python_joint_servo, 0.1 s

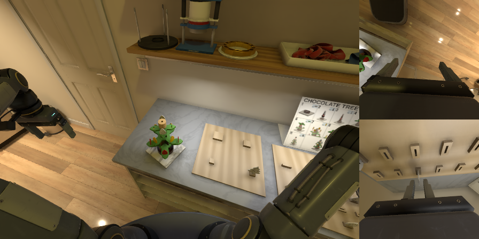R joints 43 43 -39 75 -16 26 62, 218 -796 919, -21 -53 -82, 93 -37 0, 22. L joints 4 11 -25 78 -13 82 -28, 400 463 1164, 0 0 -100, 0 100 0, 110. Torso joints 569. Base. Camera 53 -3 1585, 70 -2 -71, -3 -100 0
right.servo_j([0.752, 0.755, -0.689, 1.306, -0.275, 0.447, 1.088])
right.gripper.move(0.022)
left.servo_j([0.067, 0.194, -0.444, 1.367, -0.226, 1.432, -0.484])
left.gripper.move(0.110)
torso.move(0.569)
base.move(0.000, 0.000, 0.000)

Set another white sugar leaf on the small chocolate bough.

right.servo_j([0.756, 0.767, -0.688, 1.302, -0.272, 0.439, 1.092])
